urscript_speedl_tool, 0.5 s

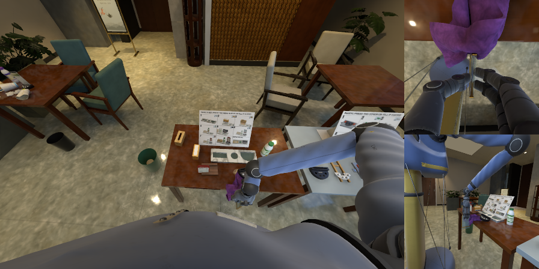R 239 944 172, 2 100 -5, 99 -3 -11, 2, tips 0 -12 176, 15 12 177, -15 13 177. Base. Camera 1742, 0 80 60, 100 0 0

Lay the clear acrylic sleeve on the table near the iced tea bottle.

speedl(in_tool([0.003, 0.003, 0.036, 0.00, 0.01, -0.01]), a=5)
rq_move(255)
set_thumb([0.000, 0.000, 0.000])
set_index([0.000, 0.000, 0.000])
set_middle([0.000, 0.000, 0.000])
set_base([0.000, 0.000, 0.000])
